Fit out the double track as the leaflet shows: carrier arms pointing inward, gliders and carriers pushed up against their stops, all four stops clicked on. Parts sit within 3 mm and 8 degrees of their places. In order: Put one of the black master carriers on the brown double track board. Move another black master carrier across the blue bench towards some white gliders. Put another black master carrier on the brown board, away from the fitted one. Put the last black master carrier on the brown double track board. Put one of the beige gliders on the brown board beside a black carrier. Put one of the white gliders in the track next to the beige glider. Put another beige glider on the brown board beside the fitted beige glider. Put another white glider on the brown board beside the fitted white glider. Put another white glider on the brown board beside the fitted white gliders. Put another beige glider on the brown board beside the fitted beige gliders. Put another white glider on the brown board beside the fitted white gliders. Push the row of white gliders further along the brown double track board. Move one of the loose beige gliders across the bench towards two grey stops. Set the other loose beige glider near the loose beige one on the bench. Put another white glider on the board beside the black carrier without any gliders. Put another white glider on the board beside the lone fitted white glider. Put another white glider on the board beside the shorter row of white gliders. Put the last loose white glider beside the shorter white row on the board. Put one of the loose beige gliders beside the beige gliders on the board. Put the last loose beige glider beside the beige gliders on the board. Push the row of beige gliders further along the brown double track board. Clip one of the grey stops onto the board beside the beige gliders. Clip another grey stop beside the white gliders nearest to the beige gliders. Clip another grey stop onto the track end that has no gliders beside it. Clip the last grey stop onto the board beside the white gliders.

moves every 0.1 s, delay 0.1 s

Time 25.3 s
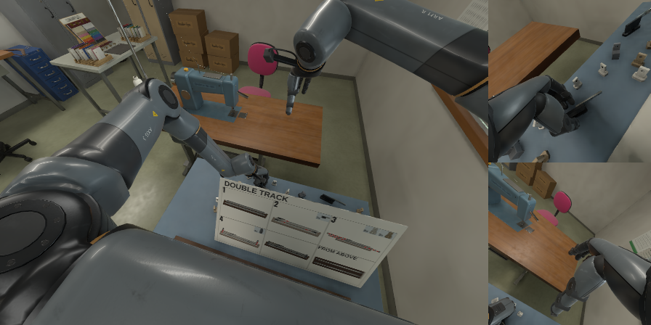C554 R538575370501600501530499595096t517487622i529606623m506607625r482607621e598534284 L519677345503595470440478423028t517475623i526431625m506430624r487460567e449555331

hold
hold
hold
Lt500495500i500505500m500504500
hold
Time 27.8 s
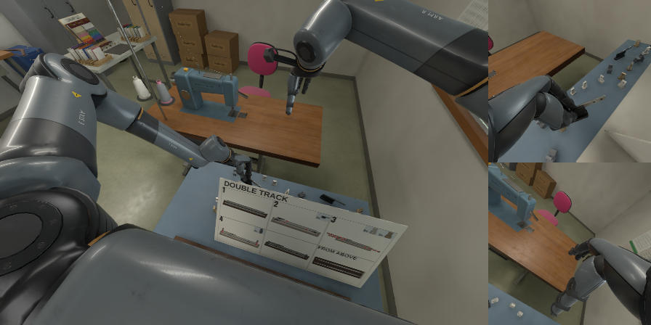C554 R538575370501600501530499596096t517487622i529606623m506607625r482607621e598534284 L499652342521589459439479424000t516463623i524447625m506445624r487460561e414543321

L440499469509488502500
L442504463514486509500e456496442
L444506460518486513500t503482494r500499499
L448506459520486516500
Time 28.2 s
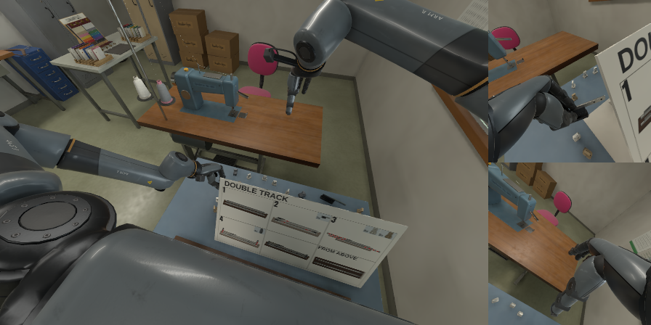C554 R538575370501600501530499595096t517487622i529606623m506607625r482607621e598534285 L469651329524595478455490411000t516463623i524447625m506445624r487459558e385543292

L450506458518487516500
L452506455516489515500
L453506451512493511500
L455504447506496506500
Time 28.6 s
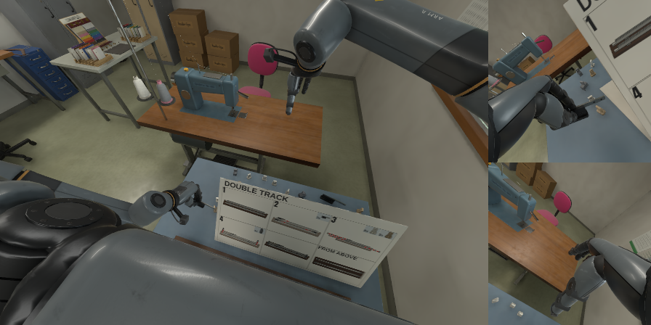C554 R538575370501600501530499595096t517487622i529606623m506607625r482607621e598534284 L447653311504600506472507404000t516463623i524447625m506445624r487458557e381540281

L459504445500498499500r500499499
L464505443494502491500
L472513449491504488500
L481526463492503491500
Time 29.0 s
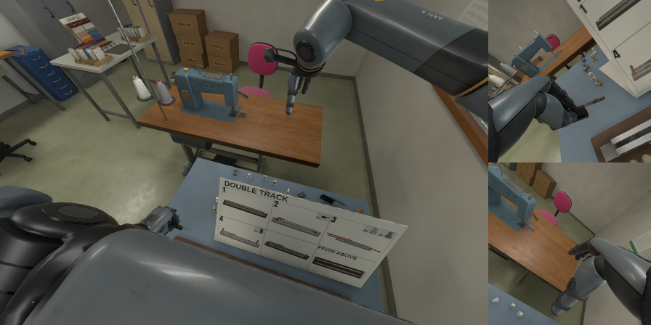C554 R538575370501600501530499595096t517487622i529606623m506607625r482607621e598534284 L433654291508599507474509404000t516463623i524447625m506445624r486457557e380534275

L491531478495502495500
L497526491e500527514
L500516497e501518510
L501506499
